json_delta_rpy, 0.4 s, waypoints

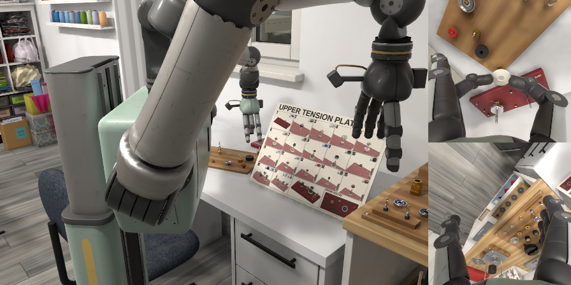R 467 -131 377, 0 0 -100, 0 100 0, 126, tips 0 -75 145, 23 74 147, 0 74 147, -23 74 147. L 215 679 113, 0 -1 -100, -23 97 -1, 22, tips 0 22 129, 23 -87 142, 0 -17 131, -23 -86 142. Base. Camera 260 -788 629, -12 93 -35, 99 11 -4

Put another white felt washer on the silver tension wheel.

{"right": {"position": {"x": 0.1, "y": 0.3, "z": -0.4}}, "left": {"position": {"x": 115.9, "y": 36.5, "z": 7.3}, "rotation": {"roll": 0.2, "pitch": -0.2, "yaw": 0.0}, "grip": 0.05, "thumb": {"thumb_x": 0.0, "thumb_y": -2.5, "thumb_z": -1.1}, "index": {"index_x": 0.0, "index_y": -4.5, "index_z": -3.3}, "middle": {"middle_x": 0.0, "middle_y": 6.1, "middle_z": -2.7}, "ring": {"ring_x": 0.0, "ring_y": 0.1, "ring_z": 0.1}}}
